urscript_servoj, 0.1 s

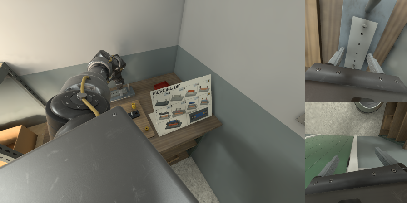R joints 120 43 -113 103 -84 21 147, 512 -342 357, 0 0 -100, 0 100 0, 110. L joints 66 65 -120 31 -49 34 58, 344 798 41, -2 1 -100, 25 97 1, 68. Torso joints 858. Base. Head 52 48. Camera 99 63 722, 42 53 -74, 78 -62 0
servoj([2.0974, 0.7569, -1.9680, 1.8027, -1.4642, 0.3607, 2.5601]) # right
rq_move(0) # right
servoj([1.1499, 1.1345, -2.0977, 0.5435, -0.8490, 0.5976, 1.0109]) # left
rq_move(98) # left
set_torso([0.858])
set_base([0.000, 0.000, 0.0000])
set_head([0.9008, 0.8342])

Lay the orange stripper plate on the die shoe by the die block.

servoj([2.0994, 0.7596, -1.9670, 1.8076, -1.4650, 0.3605, 2.5624]) # right
servoj([1.2458, 1.2390, -2.0514, 0.7197, -0.9261, 0.4625, 0.9841]) # left
set_base([0.000, 0.000, -0.0004])
